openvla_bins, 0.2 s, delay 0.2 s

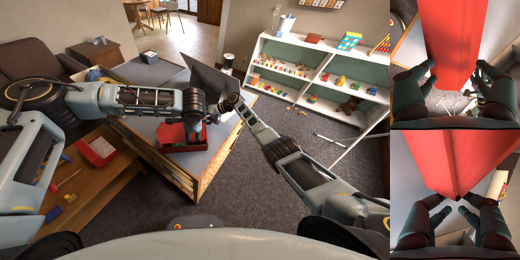R 30 -61 737, -74 33 59, -66 -51 -55, 12, tips 19 -15 131, 19 14 131, -19 14 131, -19 -14 131. L -13 -4 551, -3 28 96, -8 -96 28, 74, tips 18 45 131, 19 -45 131, -19 -45 131, -19 45 131. Base. Head -3 53. Camera 1417, 0 -60 -80

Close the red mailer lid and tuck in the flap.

128 128 128 128 128 128 26 128 128 128 128 128 128 128 128 128 128 128 128 128 133 132 128 128 128 168 128 128 128 128 128 128 128 127 127 128 128 128 128 128 128 128 128
